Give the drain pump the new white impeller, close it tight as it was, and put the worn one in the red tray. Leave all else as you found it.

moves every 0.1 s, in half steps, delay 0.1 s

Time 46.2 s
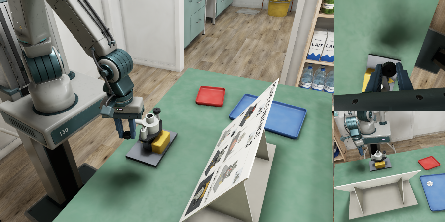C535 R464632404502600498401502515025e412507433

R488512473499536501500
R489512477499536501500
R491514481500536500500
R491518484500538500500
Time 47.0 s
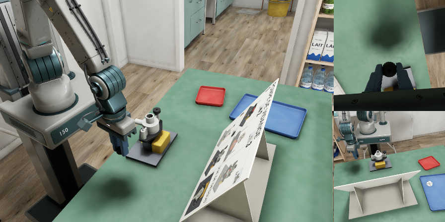C535 R460638395500600497423502564025e416510428

R497526497500538500500
R497526497500538500500
R500526497500536500500
R500528497500536500500
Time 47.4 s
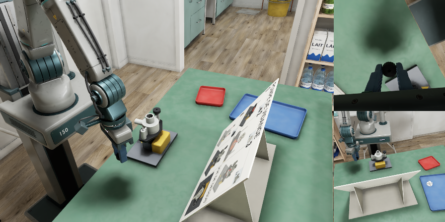C535 R459644394499600498443502582025e420512426

R499528496500538500500
R499526496500538500500
R499526496500536500500
R499526499500536500500
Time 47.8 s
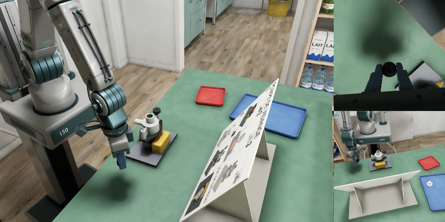C535 R458649394499600498467501594025e424515424

R499530499500538500500
R499532499500538500500
R500536500500536500500
R500536500499536499500
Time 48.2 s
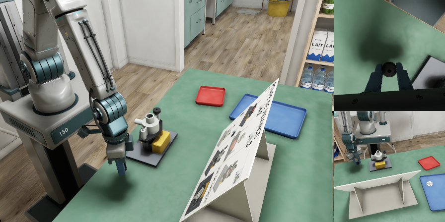C535 R458655393498600499493501600025e430518422

R500540500499532499500
R499540499500528500500
R499532499500520500500
R500522500500514500500
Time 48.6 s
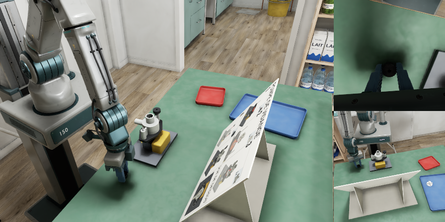C535 R458663393498600499514502599025e435523419

R499510501
hold
hold
R499502499500502500515
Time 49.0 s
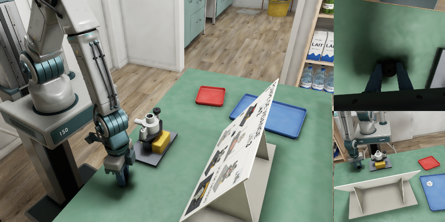C535 R458666393498600499522501598025e437525418

hold
hold
hold
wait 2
R500482500500504500500
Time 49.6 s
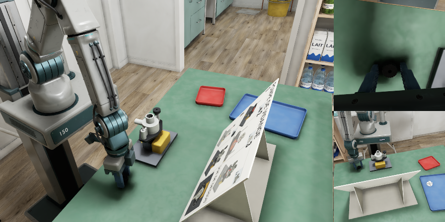C535 R458667393498600499523501597040e437525417

R499462501500510500500
R500440503500518500500
R498426504500526500500e477454557
R503422506500532500500e475454564
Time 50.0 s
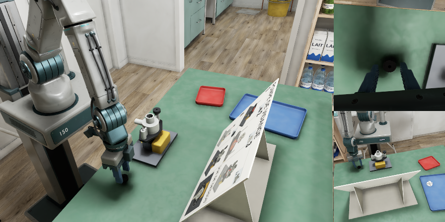C535 R457660393498600499530502595040e434521422

R505426509500536500500e473460559
R504434510501538501500
R501440510501540501500
R502444511500540500500
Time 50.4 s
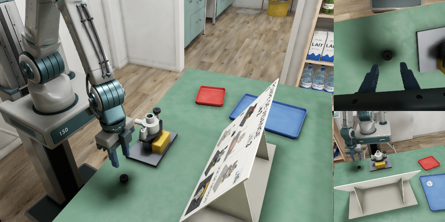C535 R458644395498600500552501585040e428512434

R504446510500540500500
R504446507500538500500
R504448507500538500500
R505456511500538500500
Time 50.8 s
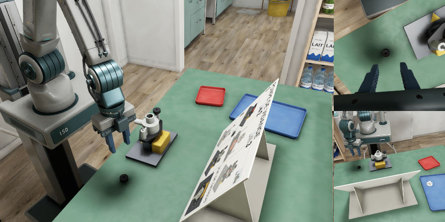C535 R458633397498600500574501567040e423507442

R508466517501538501500
R511476520501540501500
R513482523500540500500
R515488527500538500500
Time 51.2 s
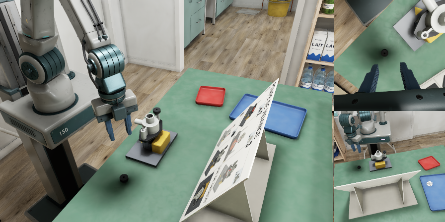C535 R460626400498600501588501547040e419505448

R517492530500538500500
R520496530500540500500
R522498532500540500500
R522500535500538500500
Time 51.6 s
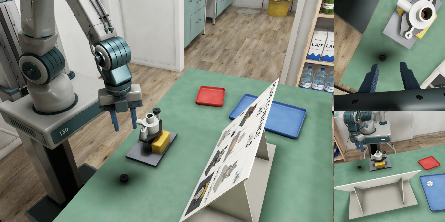C535 R464623407498600502599502517040e418504451

R522500537500538500500
R522500535500538500500
R520498533500540500500
R519498532500540500500
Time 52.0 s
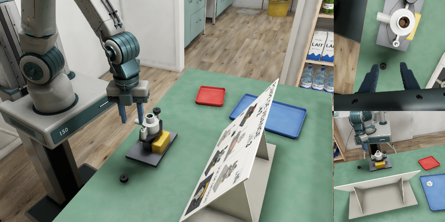C535 R468623414499600502599502489040e419504454

R520498533501538499500
R519500535501538499500
R517502536500540500500
R517500536500540500500
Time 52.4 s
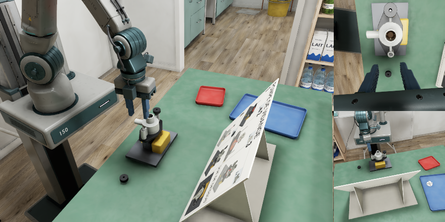C535 R473623421499600503593501462040e420504457

R519498537500538500500
R520498536500538500500
R519500535500540500500
R517500533500540500500
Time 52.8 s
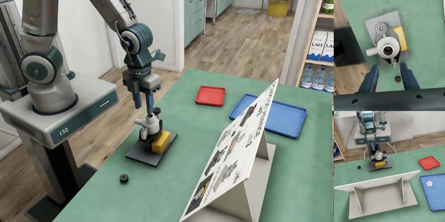C535 R477623429500600502578502438040e421504460

R517500533500538500500
R519500535500538500500
R520500533501538499500
R517500530501540499500
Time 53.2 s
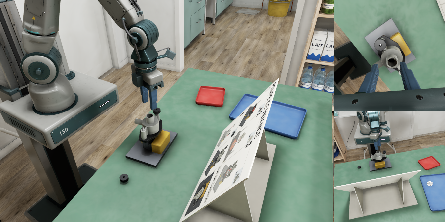C535 R481623436500600502558502418040e422505464

R515500527500540500500
R515504525500538500500
R512508522500538500500
R508514514500538500500
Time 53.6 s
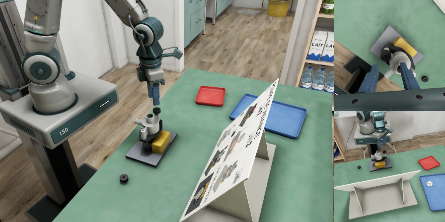C535 R484623442501600502533502405040e424506467

R505518509500538500500
R501520504500534500500
R499518501500530500500
R499514499500522500500
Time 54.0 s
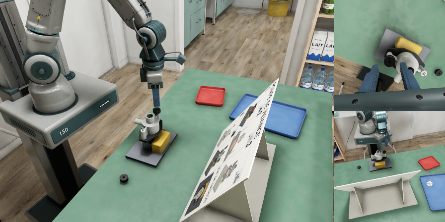C535 R486627444502600502506502400040e427507469

R499510499500514500500
R500506500500506500500
hold
hold
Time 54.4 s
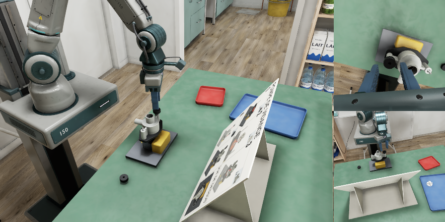C535 R486629444502600502495502400040e429508470

hold
R499504499500508500496
R499508499500514500500
R500512500500522500500
R503516500500528500500e515510516
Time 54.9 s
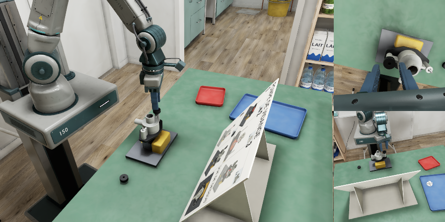C535 R486630444502600501490502401036e430508471

R501520499500532500500e520514525
R500522497500534500500e525516529
R497520497500532500500e523516530
R499518499500528500500e520516530
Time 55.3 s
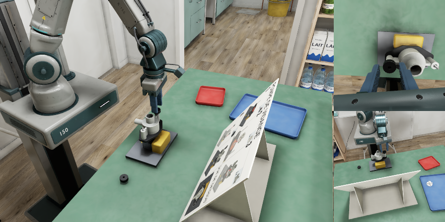C535 R486634444502600501469502405036e434511475

R499514499500522500500e515514525
R500510500500514500500e512510519
hold
hold
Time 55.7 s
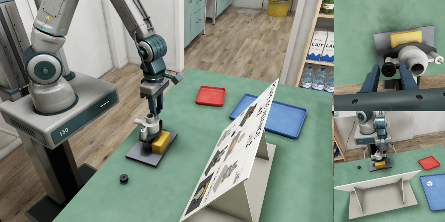C535 R486637443502600501454502411036e437514480

hold
R499500499499500499464
hold
R499498501500500500500e501502510
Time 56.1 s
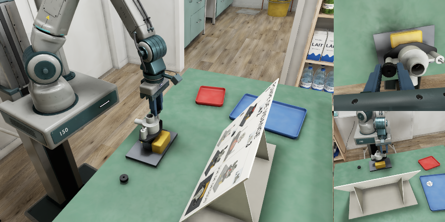C535 R486637443503600500453502412026e437514480

hold
hold
hold
R497498500500480500500e501502507
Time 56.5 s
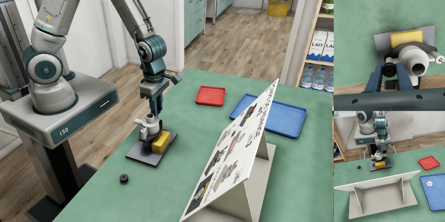C535 R486637443503600500453502412026e438514481

R499498501500458500500
R499498501500432500500
R497500503500416500500
R499500501500400500500
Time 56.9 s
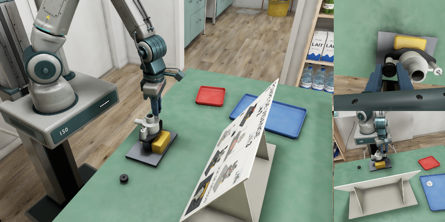C535 R486637444502600501485502401026e438514480

R497500500500390500500
R497500500500384500500
R499500501500384500500
R499500501500384500500
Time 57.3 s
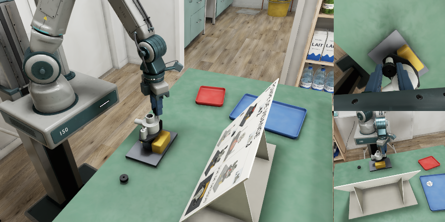C535 R485637444501600503559502419026e436511473

R497500500500386500500
R497500500500386500500
R500500500500386500500
R500500500500386500500
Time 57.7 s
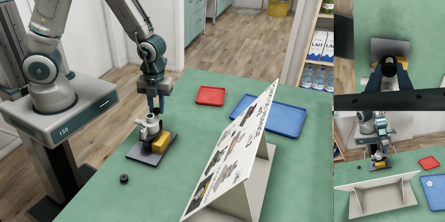C535 R484637444499600502599502488026e434510466

R500500500500386500500
R501500501500386500500
R501500501500386500500
R501500501500386500500
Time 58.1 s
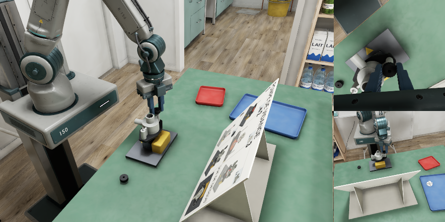C535 R484637443497600501583502556026e433509460

R501500501500386500500
R501500501500386500500
R501502504500386500500
R501502504500386500500
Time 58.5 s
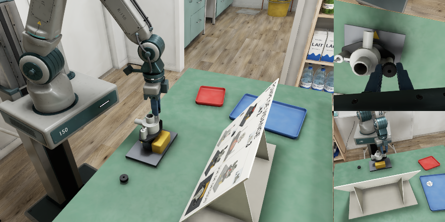C535 R484637443498600498507502600026e431509455

R501502504500384500500
R501502501500384500500
R501500501500386500500
R501500501500386500500
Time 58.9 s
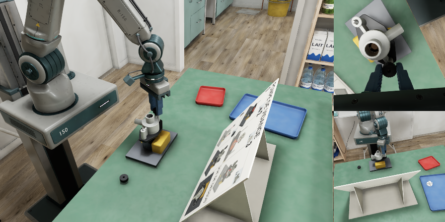C535 R485637442499600497431502573026e430509449

R503500503500386500500
R501500504500386500500
R501500504500386500500
R501500504500386500500
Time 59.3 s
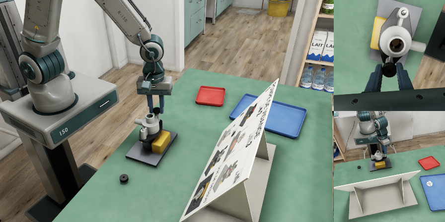C535 R486637442502600498400502500026e429510444

R500500503501386501500e495506474
R500500503501386501500
R498500504501388501500
R498500504500398500500
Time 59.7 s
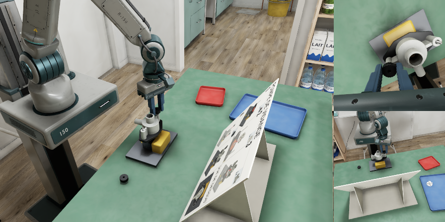C535 R486637443503600499431502427026e428511438

R498500504500414500500
R498500504501436501500
R498500504501458501500
R498500504501478501500
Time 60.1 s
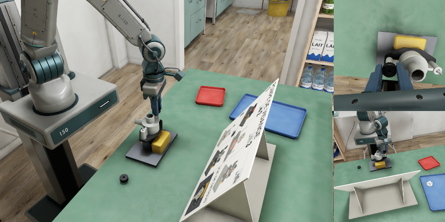C535 R486637444503600501480502402026e427512433

hold
hold
R498500504500522500514
R498500504500544500509
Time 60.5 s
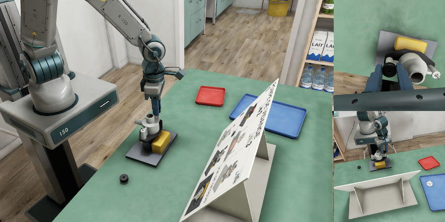C535 R486637444503600501486502401026e427513432

R498500504501568501500
R499500499501584501500
R500500497500600500500
R500500500500610500500
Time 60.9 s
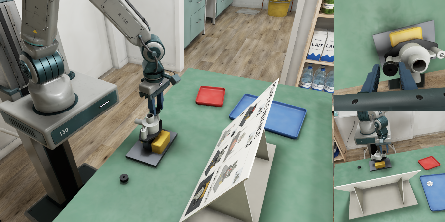C535 R486637444503600500439502421035e428512436

R500500500500614500500
R501500499500614500500
R500500500500614500500
R499500499500614500500
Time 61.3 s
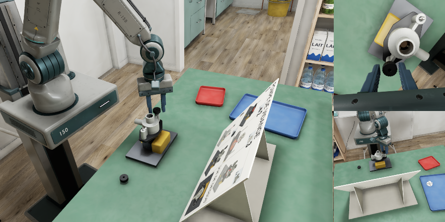C535 R486637443502600498401502490035e429510442

R499498499500614500500
R500498500500614500500
R501500501500614500500
R500500500500614500500
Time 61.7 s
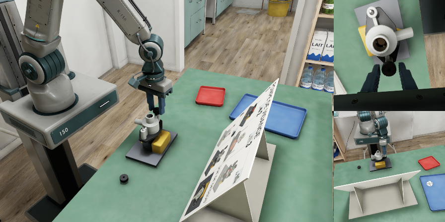C535 R485637443500600497425502566035e429509448

R500500500500614500500
R500500500501614501500
R500500500501612501500
R499500499500612500500
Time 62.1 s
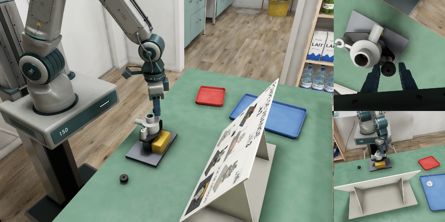C535 R485637443498600499496501600035e431509453

R499500499500614500500
R500500500500614500500
R500500500500614500500e509502533
R500500500500614500500
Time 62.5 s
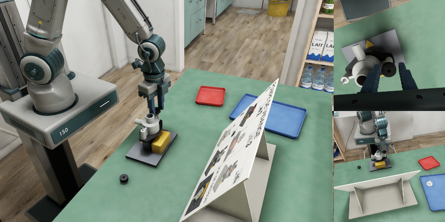C535 R484637443497600500570501572035e432509457

R500500500500614500500
R500500500500614500500
R500500500500614500500
R500502500500614500500
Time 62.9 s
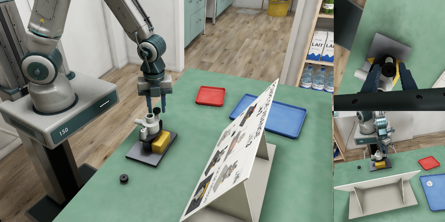C535 R485637444499600502600501498035e433510464

R501500499500614500500
R500500500500614500500
R500500500500614500500
R499500499500614500500
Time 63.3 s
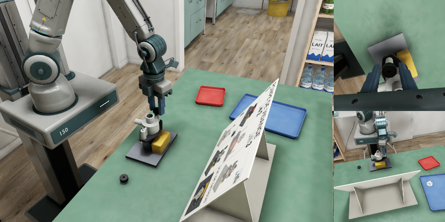C535 R485637444501600503567502426035e435511470

R499498499500614500500
R497500500500610500500
R499500501500600500500
R500500500500584500500
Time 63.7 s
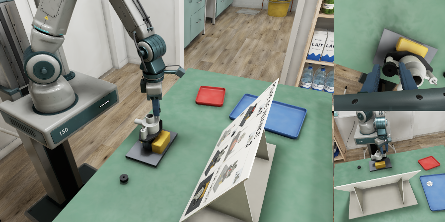C535 R485637444502600502494502400035e436512477

R500500500500562500500
R500500500500542500500e509512530
R500500500499522501500
hold
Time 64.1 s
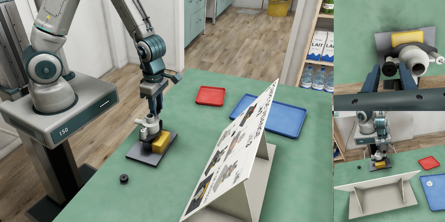C535 R486637444503600501456502410035e438515483

hold
hold
R500500500500500500500
R500500500500500500465
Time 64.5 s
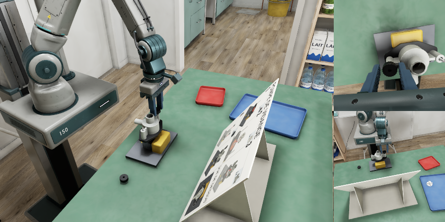C535 R486637444502600500453501412035e438515484

hold
hold
hold
hold
hold
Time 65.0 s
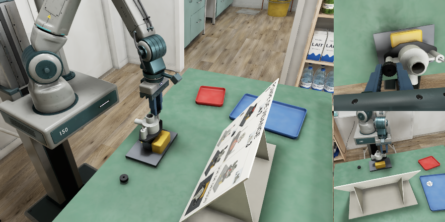C535 R486637444502600500453501412026e438515484

R501500501501480499500
R501500501501456499500
R501500501500432500500
R501500501500416500500
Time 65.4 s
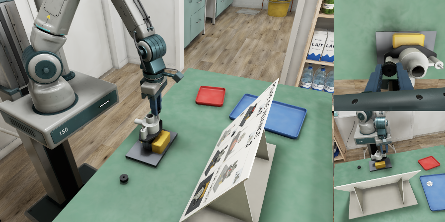C535 R486637444502600500471501404026e438515483

R503502503500402500500
R504502502501392501500
R504500502501386501500
R503500500501384499500
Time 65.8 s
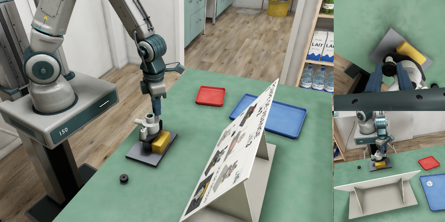C535 R485637444501600502540501409026e436512476

R501500501501384499500
R501500501501384499500
R503500503501384501500
R503500503501384501500
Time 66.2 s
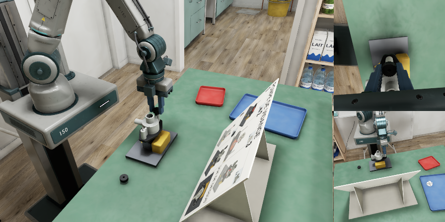C535 R484637444499600502595501468025e434510468

R503500503501386501500
R501500501503386500500
R500500503501386501500
R500500503500384500500
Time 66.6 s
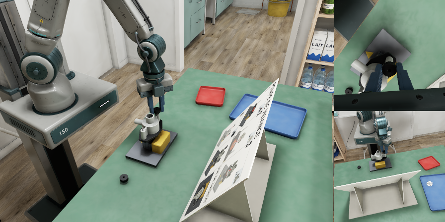C535 R484637443498600501588502547025e433509462

R500500503500386500500
R499500501500386500500
R499500501500386500500
R499500501500386500500
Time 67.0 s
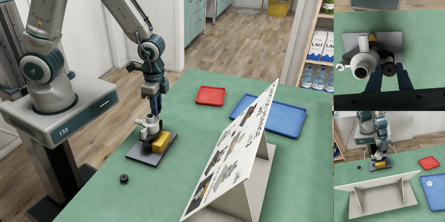C535 R485637443498600499527502596025e431509457

R500502500500386500500
R500502500500386500500
R500502500500386500500
R500502500500386500500e496502481
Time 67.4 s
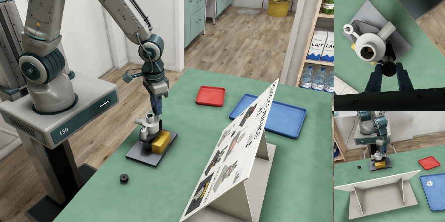C535 R485636442499600498448502585025e430509451

R500500500500386500500
R500500500500386500500
R500500500500386500500
R500502500500386500500
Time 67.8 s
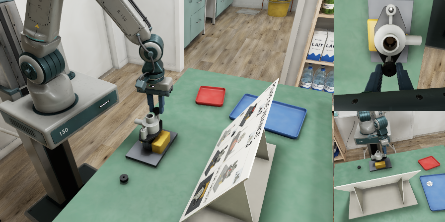C535 R486636443501600498402502520025e429509447

R501502501500386500500
R501500501500386500500
R501502501500384500500
R501502501500388500500
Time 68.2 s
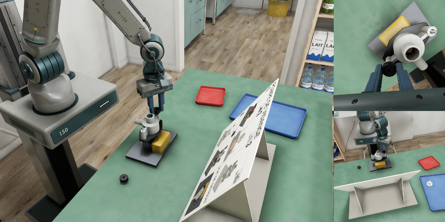C535 R486636443502600499418502443025e428510441

R501502501500400500500
R501500501500414500500
R501500501500436500500
R501500501500458500500
